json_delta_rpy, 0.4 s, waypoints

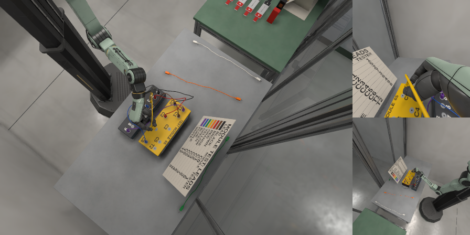R 356 -569 228, 46 -48 -75, -68 -73 5, 0, tips 27 42 149, 22 69 151, 8 54 75, -13 52 67. Base. Camera 455 -776 1289, 3 22 -98, 99 -11 0

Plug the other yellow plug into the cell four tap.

{"arm": {"position": {"x": 6.1, "y": 11.5, "z": -68.9}, "rotation": {"roll": -0.6, "pitch": -4.7, "yaw": -4.4}, "thumb": {"thumb_x": -3.2, "thumb_y": 18.8, "thumb_z": -6.9}, "index": {"index_x": 2.1, "index_y": -18.8, "index_z": -7.2}, "middle": {"middle_x": 0.0, "middle_y": 0.0, "middle_z": 1.0}, "ring": {"ring_x": 0.0, "ring_y": 0.0, "ring_z": -0.1}}, "base": {"forward": -0.1, "left": 0.0, "turn_left": 0.0}}
